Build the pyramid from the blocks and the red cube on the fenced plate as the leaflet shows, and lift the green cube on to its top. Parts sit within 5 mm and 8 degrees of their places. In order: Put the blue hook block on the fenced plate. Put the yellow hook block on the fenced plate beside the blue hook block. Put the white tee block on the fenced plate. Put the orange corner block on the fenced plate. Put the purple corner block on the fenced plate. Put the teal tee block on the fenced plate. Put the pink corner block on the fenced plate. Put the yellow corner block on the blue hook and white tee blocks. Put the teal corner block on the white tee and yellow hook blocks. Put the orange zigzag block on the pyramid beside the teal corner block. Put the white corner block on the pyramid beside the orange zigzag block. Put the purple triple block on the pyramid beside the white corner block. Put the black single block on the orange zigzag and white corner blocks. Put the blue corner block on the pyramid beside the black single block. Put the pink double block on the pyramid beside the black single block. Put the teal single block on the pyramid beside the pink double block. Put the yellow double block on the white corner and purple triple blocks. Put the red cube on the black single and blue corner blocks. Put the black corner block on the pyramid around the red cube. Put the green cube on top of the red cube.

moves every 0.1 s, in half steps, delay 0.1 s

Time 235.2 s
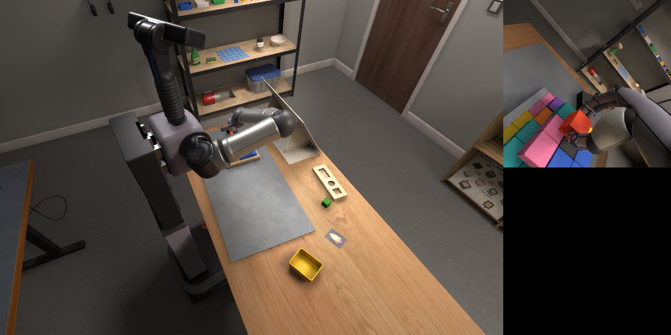C549 R476716491498600499465500594028t513517605i520558606m506558605r491536546e525638416

Rt500494500i500508500m500508500r500499502
Rt500487500i500515500m500515500r500499504
Rt500483500i500519500m500518500r500499504
Rt499487500r500499505
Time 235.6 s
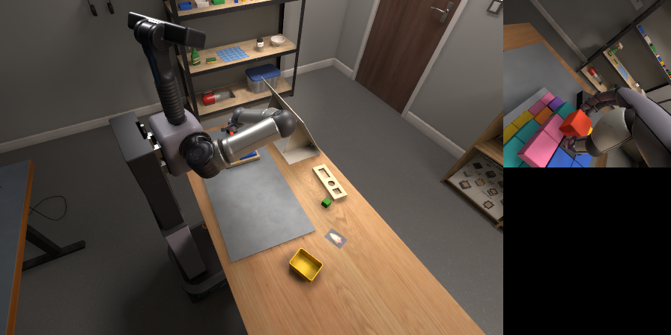C549 R477716491498600499465500594049t513508605i520570606m506570606r491535549e525638416

Ri500506499r500499504
Rr500499504
hold
R498488502t500501500e501500496
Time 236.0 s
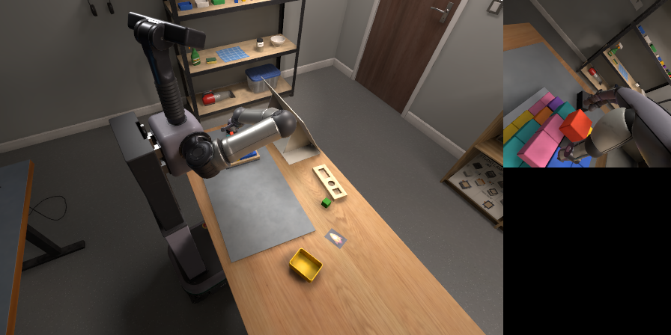C549 R477716491498600499465500594069t512498605i520580605m506580605r491534554e525638416

R498468502500502500500
R495454520500514500500
R492454547500534500500
R487472581500556498500
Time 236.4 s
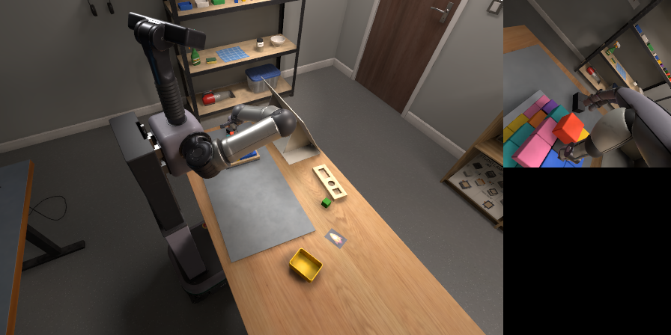C549 R476711492498600499469500595068t512499605i520580605m506580605r491534555e524637415

R486500607500572498500
R483534619500582498500
R482566621502584498500
R483584617502584498500e422580633
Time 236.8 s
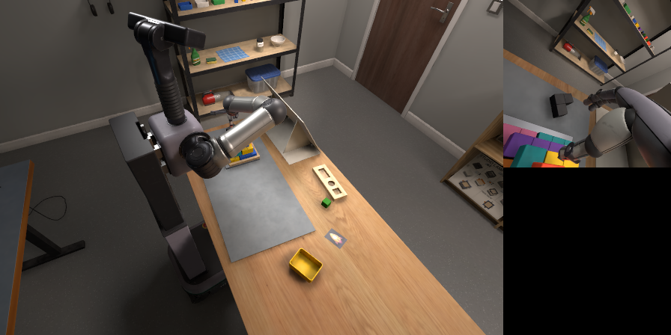C549 R475710507499600499503501600068t512499605i520580605m506580605r491534555e518637429

R484590611502578496500e412588622
R486580595501568496500e413582598
R488564575501554496500e422572573
R492544549502536498500e446558545
